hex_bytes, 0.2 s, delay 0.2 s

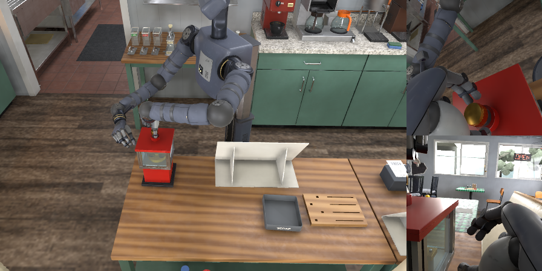R -337 1018 1123, 55 62 -56, -23 -53 -82, 41, tips 15 19 124, 24 75 125, 6 75 125, -10 40 66, -21 39 60. L -211 923 1101, 0 100 0, 17 0 -99, 42, tips 15 -18 124, 24 -75 125, 7 -75 125, -10 -40 66, -21 -39 59. Base. Camera 2000, 1 65 76, 100 -1 0

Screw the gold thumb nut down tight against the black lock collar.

80080080080080080092C8008008008008008008008008008008008008008008007FB80B7FF7FF8034BE8FA800800800800800800800800800800800800800800800800800800
